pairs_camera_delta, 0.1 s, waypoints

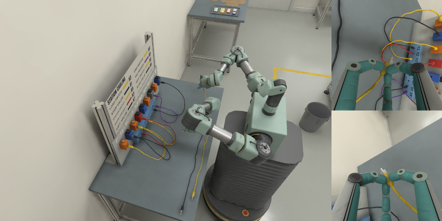R 271 -208 1728, -23 -3 97, 24 97 9, 10, tips 0 -9 130, 14 5 133, -14 5 133. L 133 117 1451, -62 66 43, -64 -11 -76, 9, tips 0 8 129, 14 -6 133, -14 -5 133. Base. Camera 1299, -3 -66 -75

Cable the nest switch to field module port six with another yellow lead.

R: position x=-117 y=+22 z=-65 rotation rx=+1.8 ry=-19.8 rz=-19.5 grip=-10 thumb thumb_x=+0 thumb_y=+0 thumb_z=+0 index index_x=-13 index_y=-2 index_z=-9 middle middle_x=+12 middle_y=-2 middle_z=-8 | L: position x=-83 y=-91 z=+43 rotation rx=+7.7 ry=+12.7 rz=+20.9 grip=-9 thumb thumb_x=+0 thumb_y=-2 thumb_z=-1 index index_x=-10 index_y=+3 index_z=-7 middle middle_x=+10 middle_y=+3 middle_z=-7 | base forward=+0 left=+0 turn_left=+0.0
